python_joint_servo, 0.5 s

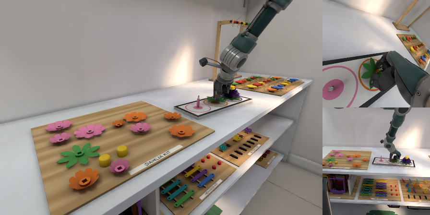R joints 27 86 -86 92 13 -38 136, 316 -577 24, 8 5 -100, 41 -91 -1, 8, tips 17 30 106, 18 61 107, 6 44 67, -10 41 60, -22 41 54. Torso joints 812. Base. Camera 100 158 261, 54 -77 -35, -82 -57 -2
arm.servo_j([0.469, 1.505, -1.504, 1.600, 0.231, -0.656, 2.375])
arm.gripper.move(0.008)
arm.move_thumb(0.017, 0.030, 0.106)
arm.move_index(0.018, 0.061, 0.107)
arm.move_middle(0.006, 0.044, 0.067)
arm.move_ring(-0.010, 0.041, 0.060)
arm.move_little(-0.022, 0.041, 0.054)
torso.move(0.812)
base.move(0.000, 0.000, 0.000)

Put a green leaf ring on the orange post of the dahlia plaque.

arm.servo_j([0.459, 1.475, -1.506, 1.566, 0.214, -0.650, 2.394])
arm.gripper.move(0.004)
arm.move_thumb(0.017, 0.033, 0.104)
arm.move_index(0.018, 0.059, 0.106)
arm.move_little(-0.021, 0.041, 0.054)
